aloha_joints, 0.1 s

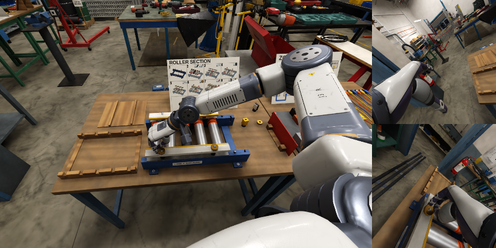R joints 96 47 -122 109 97 -21 -17, 500 -108 135, 4 7 -100, 37 93 8, 0, tips 7 49 117, 26 56 126, 7 50 124, -10 41 57, -21 40 53. L joints 113 98 -74 130 79 -69 35, 443 397 483, 42 0 -91, -91 0 -42, 96, tips 15 12 123, 21 -106 124, 4 -106 125, -13 -107 122, -28 -104 102. Torso joints 803. Base. Camera 124 -34 665, 61 -31 -72, -45 -89 0
[1.971, 1.717, -1.296, 2.273, 1.377, -1.204, 0.605, 1.00, 0.015, 0.012, 0.123, 0.021, -0.106, 0.124, 0.004, -0.106, 0.125, -0.013, -0.107, 0.122, -0.028, -0.104, 0.102, 1.684, 0.828, -2.135, 1.897, 1.690, -0.374, -0.294, 0.00, 0.007, 0.049, 0.117, 0.026, 0.056, 0.126, 0.007, 0.050, 0.124, -0.010, 0.041, 0.057, -0.021, 0.040, 0.053, 0.803, 0.000, 0.000, 0.000]

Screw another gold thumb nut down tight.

[1.973, 1.714, -1.292, 2.277, 1.376, -1.211, 0.611, 1.00, 0.015, 0.012, 0.123, 0.021, -0.106, 0.124, 0.004, -0.106, 0.125, -0.013, -0.107, 0.122, -0.028, -0.104, 0.102, 1.674, 0.837, -2.121, 1.887, 1.729, -0.398, -0.335, 0.00, 0.017, 0.057, 0.115, 0.021, 0.042, 0.120, 0.005, 0.042, 0.119, -0.010, 0.041, 0.060, -0.020, 0.039, 0.054, 0.803, 0.000, 0.000, 0.000]
